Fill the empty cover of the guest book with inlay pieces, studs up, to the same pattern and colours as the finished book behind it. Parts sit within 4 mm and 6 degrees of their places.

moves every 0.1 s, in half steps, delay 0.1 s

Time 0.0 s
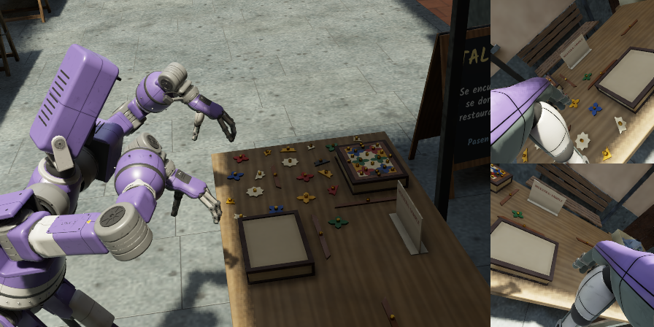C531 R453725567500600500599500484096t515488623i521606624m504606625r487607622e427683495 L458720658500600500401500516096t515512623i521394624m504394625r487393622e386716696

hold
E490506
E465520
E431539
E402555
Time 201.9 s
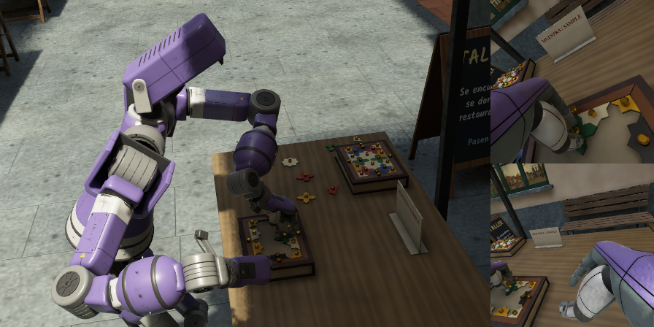C531 R490732518497570571600500504015t515526624i515568625m506544574r490540566e397719492 L509768597500600500407500464007t515468625i515438625m507456564r490458557e499699659

Lm499500505r500501506
L500498500r500501505
Lm500500502
L500496500m500500502
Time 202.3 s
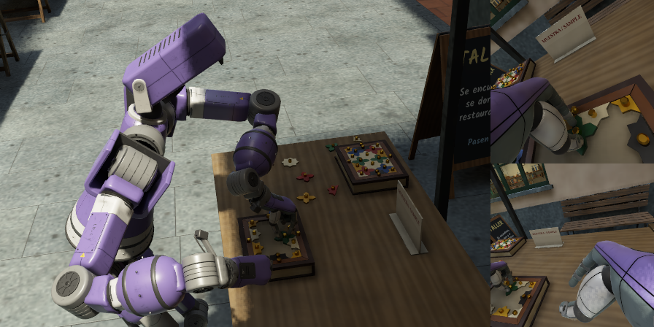C531 R490732518497570571600500504015t515526624i515568625m506544574r490540566e397719492 L509768597500600500407500464007t515469625i515437625m506456570r490460564e499699659

L500492500m500500502
L500488500m500500502
L500486500m500500502
L500484500m500500502
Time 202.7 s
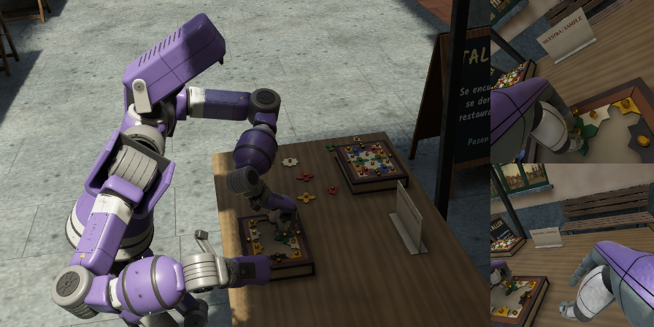C531 R490732518497570571600500504015t515526624i515568625m506544574r490540566e397719492 L509766597500600500407500464007t515469625i515437625m506456572r490460565e499698659

L500484502m500500502
L500486500
hold
hold
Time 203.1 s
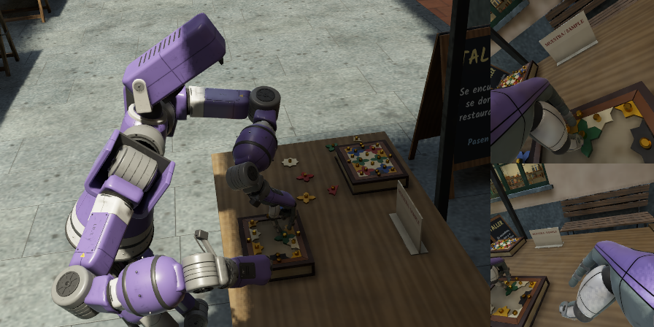C531 R490732518497570571600500504015t515526624i515568625m506544574r490540566e397719492 L509763597500600500407500464007t515469625i515437625m506456574r490460565e500697660

hold
L505496516t500504500i500496500
L512490535502502500500
L518488557e494478558
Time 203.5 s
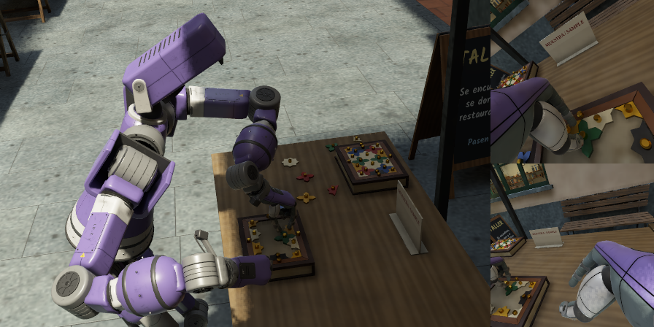C531 R490732518497570571600500504015t515526624i515568625m506544574r490540566e397719492 L509763598500600500407500464008t515469625i515437625m506456574r490460565e500696661

L525490574e489474575
L530492586e482476589
L532496590e474480592
L534496592500502500500e468480594
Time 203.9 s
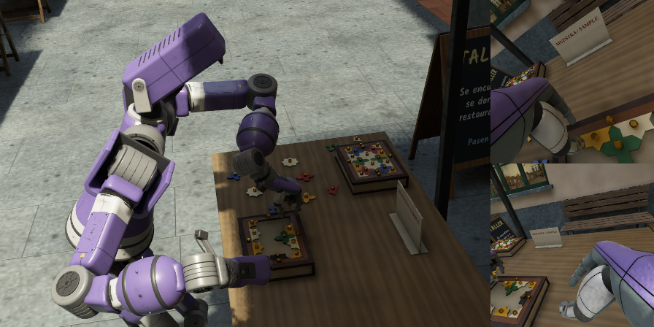C531 R490732518497570571600500504015t515526624i515568625m506544574r490540566e397719492 L514761613500600500406500465013t515473625i515434625m506456574r490460565e497692676

L532496590e462482588
L532500590e456486583
L534496588e453484577
L532500590e449488573
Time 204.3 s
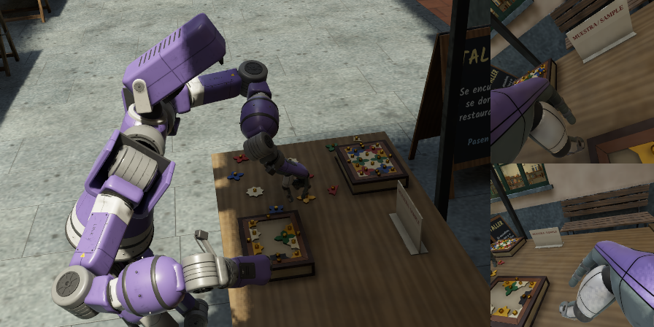C531 R490732518497570571600500504015t515526624i515568625m506544574r490540566e397719492 L521760632500600500406500466013t515473625i515434625m506456574r490460565e489688695

L530500590500502500500e447490567
L532498592e446490563
L530500590e446494555
L530498590e445496548
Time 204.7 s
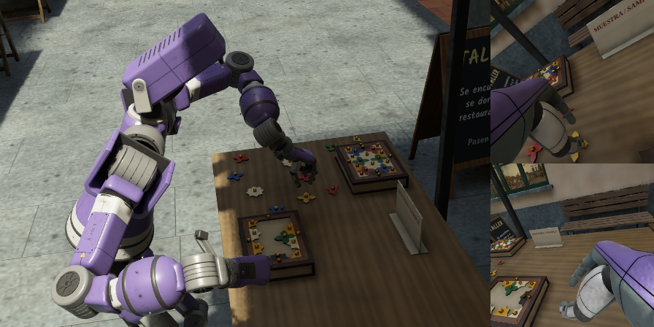C531 R490732518497570571600500504015t515526624i515568625m506544574r490540566e397719492 L528760651499600500406500467013t515473625i515434625m506456574r490460565e478685709

L532498592e447494543
L530500590500502500500e451496537
L530500592e456500533
L532498590e460500525
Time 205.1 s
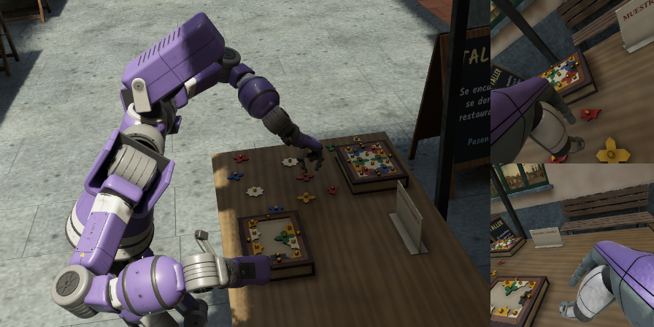C531 R490732518497570571600500504015t515526624i515568625m506544574r490540566e397719492 L534760671499600500405499467013t515473625i515434625m506456574r490460565e467684719

L532500590e467500520
L534498590500500498500e473496514
L532506590e479502513
L532498590500502498500e483500509
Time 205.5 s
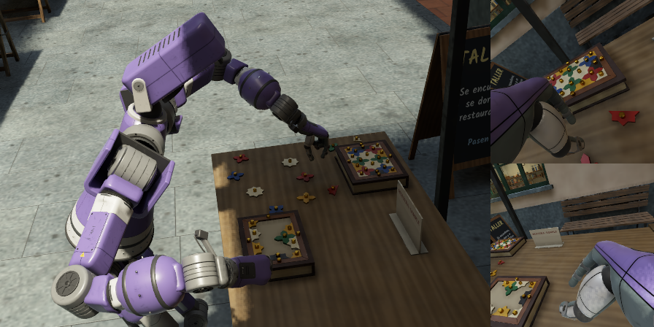C531 R490732518497570571600500504015t515526624i515568625m506544574r490540566e397719492 L541760690499600500405499468013t515473625i515434625m506456574r490460565e460684723

L530502594e490502505
L532502592
L530512590
L532514588
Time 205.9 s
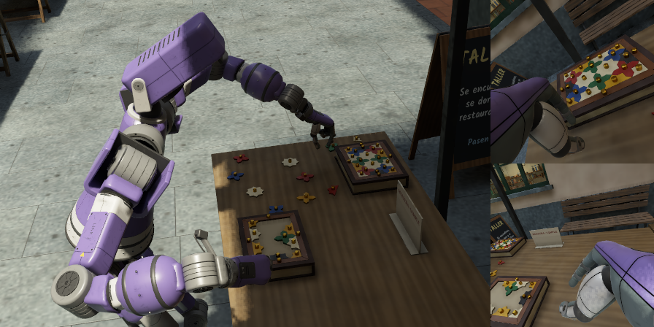C531 R490732518497571571600500504015t515526624i515568625m506544574r490540566e397719492 L548760709500600500405500469013t515473625i515434625m506456574r490460565e458684724

L532516588500502500500
L530520586
L528522586
L525526574502500498500
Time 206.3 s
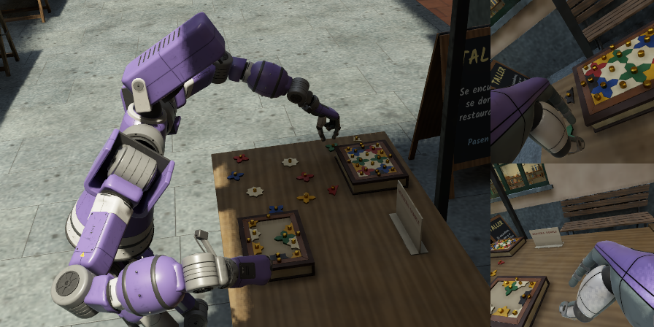C531 R490732518497571571600500504015t515526624i515568625m506544574r490540566e397719492 L555764728499600499405499470013t515473625i515434625m506456574r490460565e462687722

L520528557
L515528539
L510526525
L505516512
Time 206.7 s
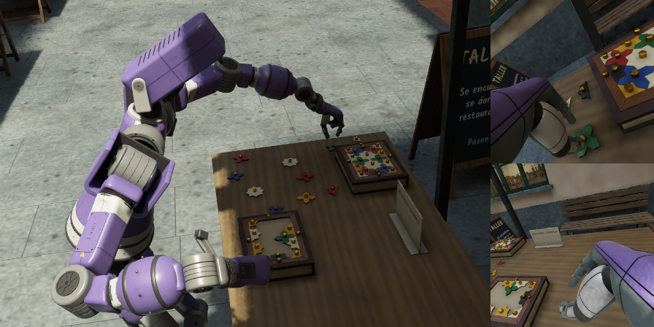C531 R490732518497571571600500504015t515526624i515568625m506544574r490540566e397719492 L559769741500600500405500470013t515473625i515434625m506456574r490460565e469694717

L502506504
L500500500
hold
hold
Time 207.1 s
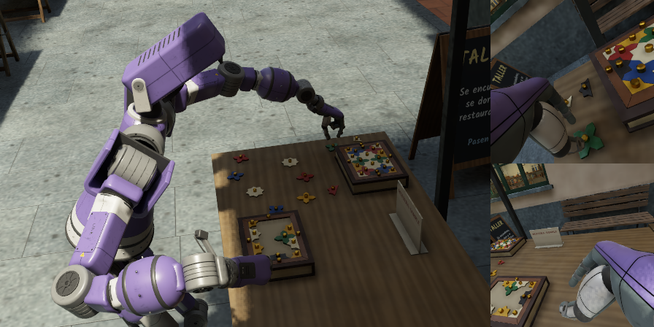C531 R490732518497570571600500504015t515526624i515568625m506544574r490540566e397719492 L560771742500600500405500470013t515473625i515434625m506456574r490460565e470696715

L500506500500502500500
L500512500
L500522500
L500526502
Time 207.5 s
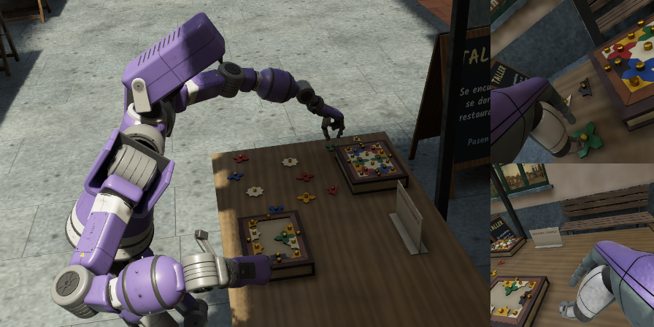C531 R490732518497570571600500504015t515526624i515568625m506544574r490540566e397719492 L560773742500600500404500471013t515473625i515434625m506456574r490460565e470697715

L500528502
L500524500
L500518500
L500512500
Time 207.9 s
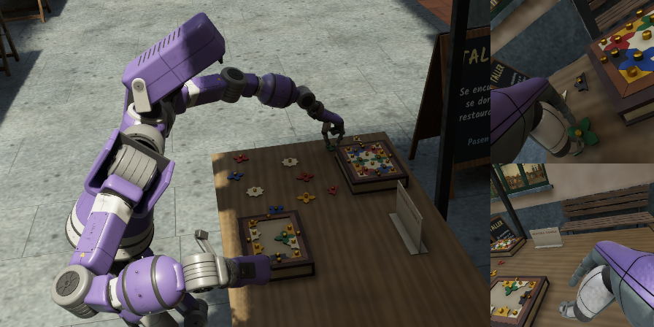C531 R490732518497571571600500504015t515526624i515568625m506544574r490540566e397719492 L559778742500600500404500471013t515473625i515434625m506456574r490460565e472701713

L500508500
hold
hold
hold
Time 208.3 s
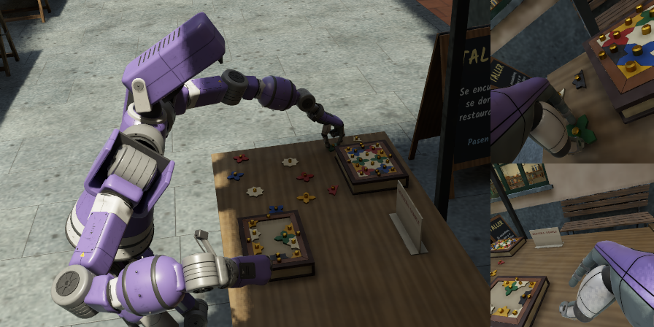C531 R490732518497570571600500504015t515526624i515568625m506544574r490540566e397719492 L559780743500600500404500471013t515473625i515434625m506456574r490460565e472703712

Lt500493500i500505500
hold
Lt500493500i500505500
Lt500494500i500506500
Lt500494500
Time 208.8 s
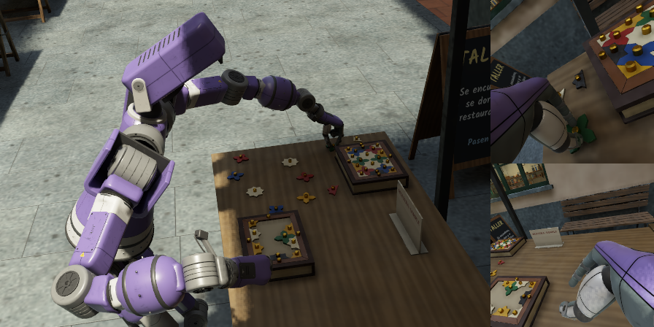C531 R490732518497570571600500504015t515526624i515568625m506544574r490540566e397719492 L559780743500600500404500471004t515466625i515438626m506456574r490460565e472702712

Lt500494500i500501500
Lt501495498i501505498m500500499
Lt501492496i502510496m500500497r500500498
Lt501492496i502512496r500500497
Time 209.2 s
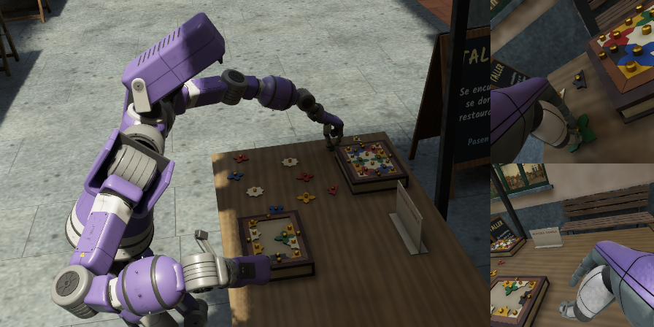C531 R490732518497570571600500504015t515526624i515568625m506544574r490540566e397719492 L559780743500600500404500470001t515464625i515439626m506456574r490460565e472702712

Lt501492497i502508497m500500497
Lt501494498i501505498m500500497r500500497
L500490500m500500497r500500497e502486504
L502474500m500500497e497474512
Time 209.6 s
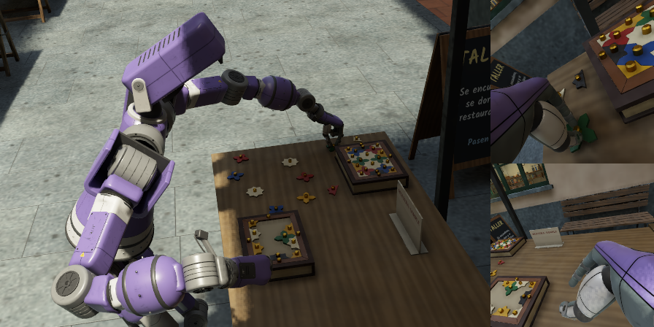C531 R490732518497570571600500504015t515526624i515568625m506544574r490540566e397719492 L559780743500600500404500471000t515464624i516441625m507456570r490460562e472702712

L500452496i500506499m500500497r500499498
L493436487500504500500t500493498m500500497r500499498
L486428473500508500500i501507498m500500497
L475438450500512500500t500492498i501508498r500499498
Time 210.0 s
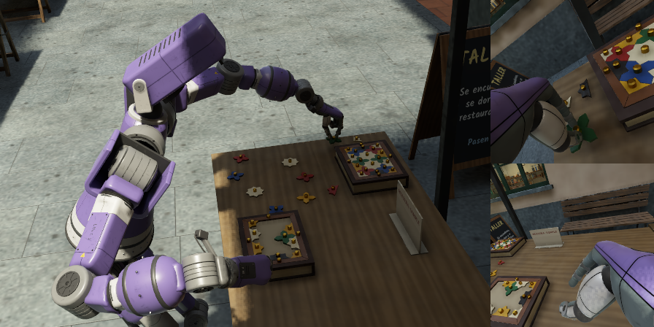C531 R490732518497570571600500504015t515526624i515568625m506544574r490540566e397719492 L559769741500600501404500472000t515464624i516441626m507456567r490459559e469695716

L468456432498514500500m500499498
L465476422498514502500t501491497m500499498r500499498
L463490417500514502500r500499498
L463496417500514500500i502508497e469486516
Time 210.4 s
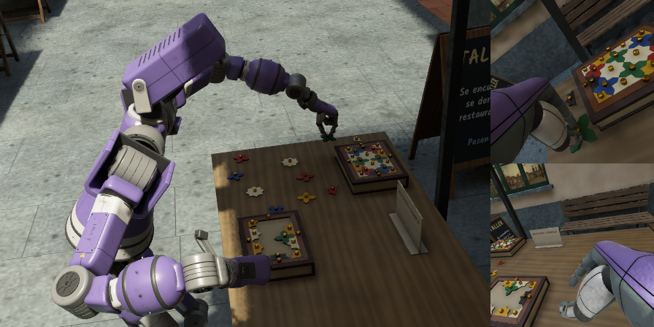C531 R490732518497570571600500504015t515526624i515568625m506544574r490540566e397719492 L552761726500600500402500482000t515463624i516441626m507455564r490458557e459687724

L463496419498514500500
L464496415498514502500
L463496417498514502500
L463496417500514502500
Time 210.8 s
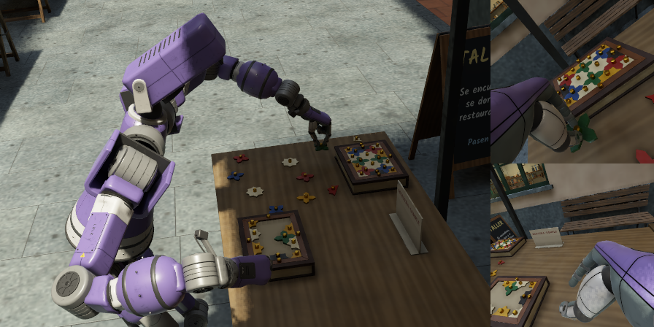C531 R490732518497570571600500504015t515526624i515568625m506544574r490540566e397719492 L544760709500600500400500492000t515463624i517441625m507455564r490457556e453685727

L463498417500514502500
L463498417498514500500
L461500417498516500500
L461500417500516500500e504496498
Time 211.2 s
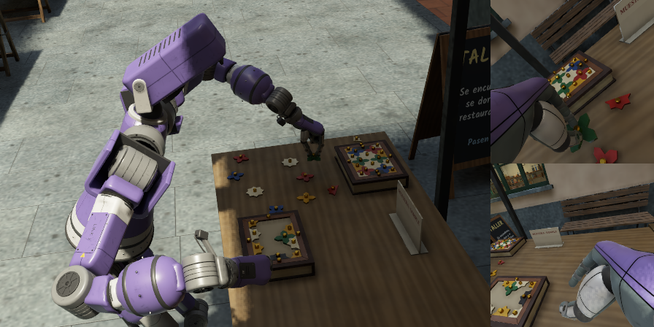C531 R490732518497570571600500504015t515526624i515568625m506544574r490540566e397719492 L537759691500600500400500502000t515463624i517441625m507455564r490457556e451685728

L462502415500518502500e512494495
L461500417500518502500e514498495
L461502419500516502500e516502493
L461500417498516500500e523502489
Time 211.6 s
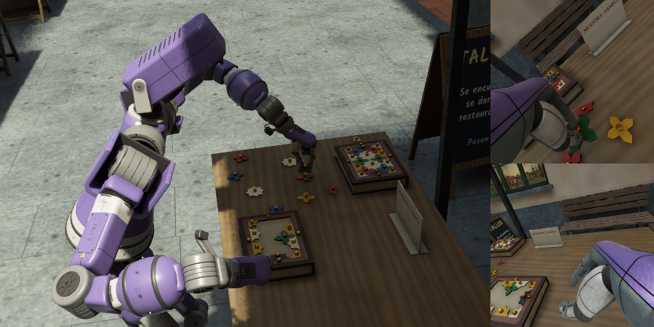C531 R490732518497570571600500504015t515526624i515568625m506544574r490540566e397719492 L528760674500600501401500514000t515463624i517441625m507455564r490457556e452685727

L464498415498518500500
L464504415500518502500
L465496420500516500500
L465500422500516500500
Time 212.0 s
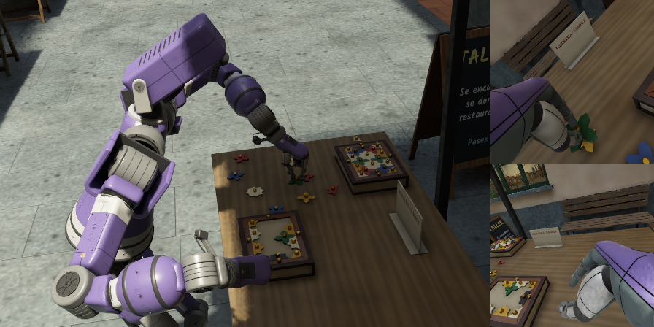C531 R490732518497570571600500504015t515526624i515568625m506544574r490540566e397719492 L520759656500600500404500527000t515463624i517441625m507455564r490457556e458686724

L465500420498518500500e546500471
L464500415498518502500
L462500415500516502500
L463502419500516500500
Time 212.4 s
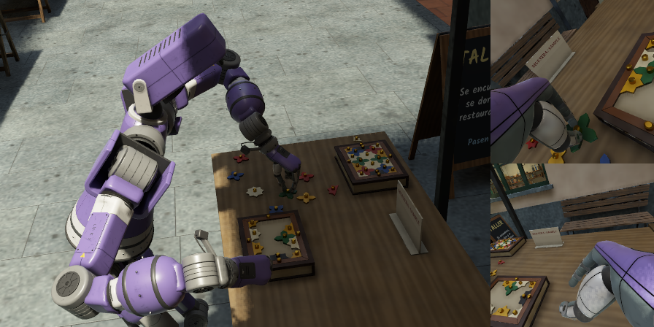C531 R490732518497571571600500504015t515526624i515568625m506544574r490540566e397719491 L513759639500600500408500538000t515463624i517441625m507455564r490457556e468686718

L463502417500516500500
L464502415498514500500e558510442
L463502417498514500500e556508436
L461502417500514500500e555512429
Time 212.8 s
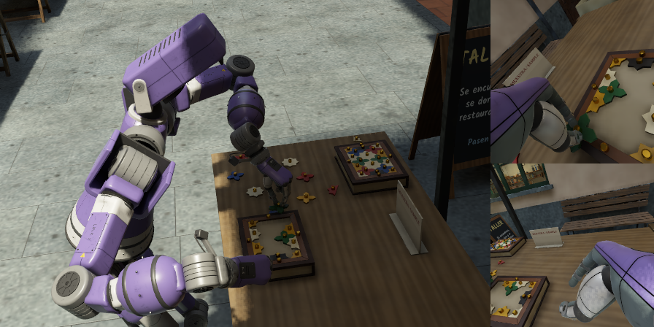C531 R490732518497571571600500504015t515526624i515568625m506544574r490540566e397719491 L505760621500600500412500548000t515463624i517441625m507455564r490457556e480689708

L461502417500512500500e551516425
L461504417500512500500t502492498m500500499e547518419
L467508428500512500500e537520426
L474516440500510500500e526524438
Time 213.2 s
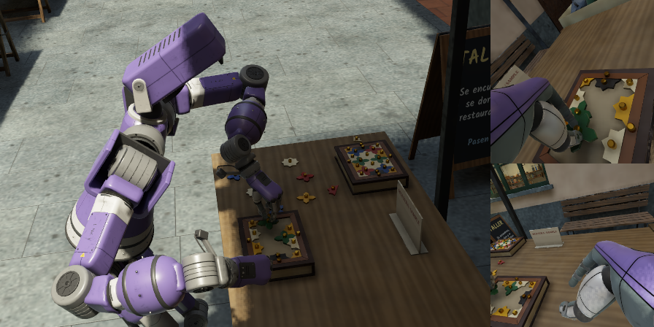C531 R490732518497571571600500504015t515526624i515568625m506544574r490540566e397719492 L497760604500600500417500556000t516463624i517441625m507455563r490457556e491692691

L481522459498506500500e515524455
L488526475
L495522490
L498512496
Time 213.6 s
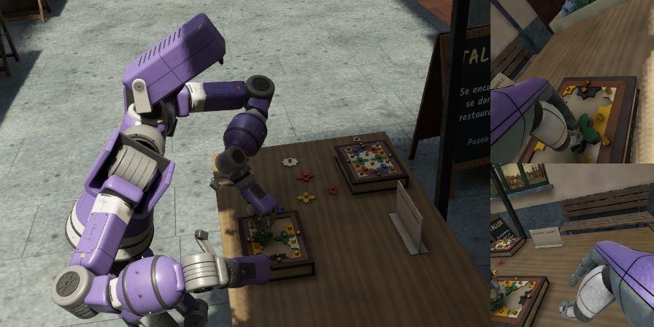C531 R490732518497571571600500504015t515526624i515568625m506544574r490540566e397719492 L493765596500600500419500559000t516463624i517441625m507455563r490457556e495697681

hold
hold
hold
L500500502500502500500
L502502504500504500500
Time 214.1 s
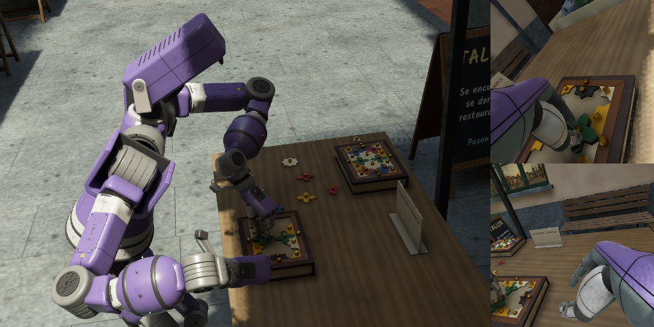C531 R490732518497570571600500504015t515526624i515568625m506544574r490540566e397719492 L493766595500600500419500559000t516463624i517441625m507455563r490457556e495698681

L502504504500504500500
L502504500
L500506498
hold
